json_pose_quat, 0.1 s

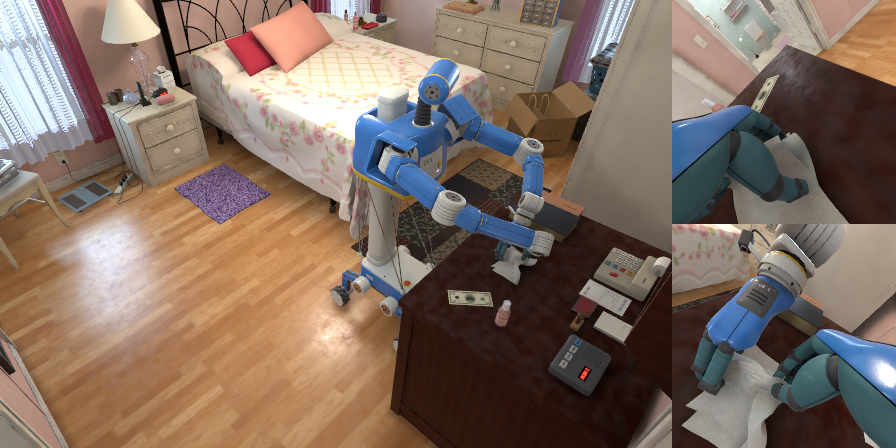R 630 -63 905, -24 0 -97, -2 100 1, 0, tips 14 41 122, 21 55 124, 4 57 124. L 546 -51 862, 1 0 -100, -7 100 0, 52, tips 15 -13 124, 21 -80 125, 4 -80 125. Base. Camera 1011 -1387 2121, -55 51 -66, 69 72 -2
{"right": {"position": [0.630, -0.063, 0.905], "rotation": [0.123, 0.012, -0.992, -0.002], "gripper": 0.000, "thumb": [0.014, 0.041, 0.122], "index": [0.021, 0.055, 0.124], "middle": [0.004, 0.057, 0.124]}, "left": {"position": [0.546, -0.051, 0.862], "rotation": [0.003, -0.035, 0.999, -0.001], "gripper": 0.052, "thumb": [0.015, -0.013, 0.124], "index": [0.021, -0.080, 0.125], "middle": [0.004, -0.080, 0.125]}, "base": [0.000, 0.000, 0.000]}

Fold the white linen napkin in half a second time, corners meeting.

{"right": {"thumb": [0.016, 0.050, 0.119], "index": [0.020, 0.049, 0.121], "middle": [0.004, 0.054, 0.123]}, "left": {"position": [0.536, -0.057, 0.868], "rotation": [0.003, -0.035, 0.999, 0.005], "gripper": 0.044, "thumb": [0.015, -0.018, 0.124], "index": [0.021, -0.078, 0.125], "middle": [0.004, -0.079, 0.125]}}
